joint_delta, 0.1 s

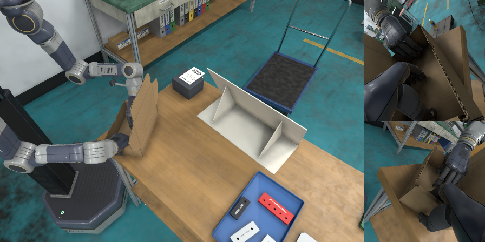R joints -13 7 17 97 37 -93 -79, 401 -101 866, 7 4 -100, 19 98 5, 6, tips 16 39 122, 21 59 124, 4 60 124, -12 61 121, -27 62 109. L joints 17 20 -31 84 47 -86 -83, 447 49 868, 18 -4 -98, 11 99 -2, 70, tips 14 -4 124, 21 -89 126, 4 -89 125, -12 -90 121, -28 -92 108. Torso joints 660. Base. Camera 667 -589 1708, -2 61 -79, 100 3 0

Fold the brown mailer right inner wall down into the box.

R499501499494497503498504t500499500i500504501m500504500r499504500l500504500 L500499500487502505492498t501498501i500501499m500501500r500500500l500500500 T499 B500500500
